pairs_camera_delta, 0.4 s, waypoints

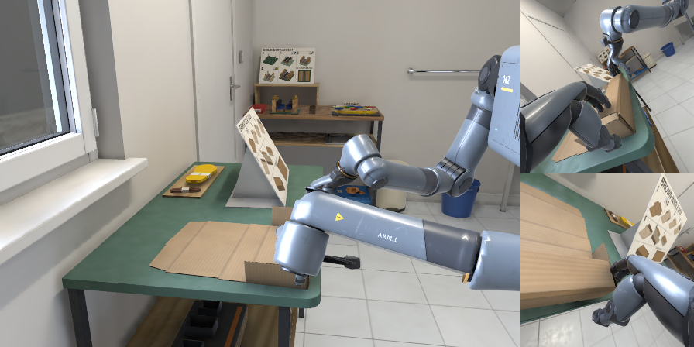R 165 114 1118, 0 96 29, -64 -22 73, 60, tips 17 8 123, 27 85 125, 6 84 124, -16 85 121. L 77 184 842, 0 72 70, 1 70 -72, 58, tips 17 -10 124, 27 -83 125, 6 -86 124, -16 -83 121. Base. Camera 489, -1 -96 -29

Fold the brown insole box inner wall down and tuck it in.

R: position x=+0 y=+3 z=+1 rotation rx=-0.3 ry=+0.5 rz=-0.6 grip=-2 thumb thumb_x=+0 thumb_y=+0 thumb_z=+0 index index_x=+1 index_y=+12 index_z=-2 middle middle_x=+0 middle_y=-17 middle_z=-4 ring ring_x=+0 ring_y=+0 ring_z=+0 | L: position x=-1 y=+3 z=+4 rotation rx=+1.9 ry=-0.6 rz=-0.9 grip=-26 thumb thumb_x=+1 thumb_y=-21 thumb_z=-3 index index_x=-1 index_y=+14 index_z=-1 middle middle_x=+0 middle_y=+8 middle_z=-1 ring ring_x=+0 ring_y=+1 ring_z=+0
